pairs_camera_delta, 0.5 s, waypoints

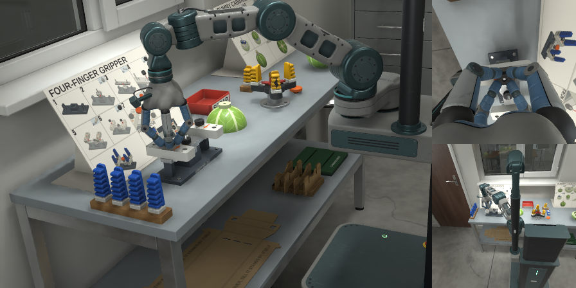R -120 -11 1558, 9 91 40, -13 -38 91, 20, tips 0 -18 156, 20 0 157, 0 21 157, -20 0 156. Base. Camera 706, -9 -91 -40

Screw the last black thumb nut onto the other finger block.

position x=+0 y=+1 z=+0 rotation rx=+0.3 ry=+2.4 rz=+1.2 grip=-15 thumb thumb_x=+1 thumb_y=+24 thumb_z=-15 index index_x=-39 index_y=-1 index_z=-29 middle middle_x=+3 middle_y=-40 middle_z=-29 ring ring_x=+38 ring_y=-1 ring_z=-27 | base forward=+0 left=+0 turn_left=+0.0
